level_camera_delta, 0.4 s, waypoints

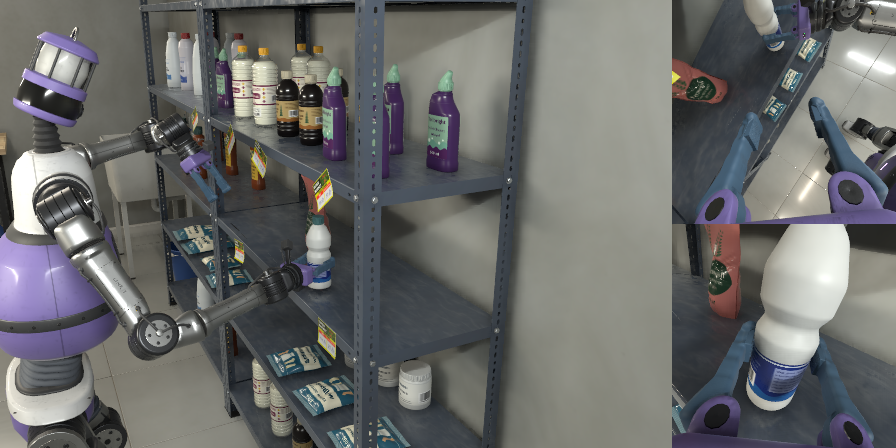R -52 645 1629, 54 -2 84, 84 0 -54, 64. L -332 465 1700, 56 82 -12, -34 9 -94, 60. Camera 729, 0 31 95, 100 1 0

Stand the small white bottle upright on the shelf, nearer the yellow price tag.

R503511502500501499491 L500500500
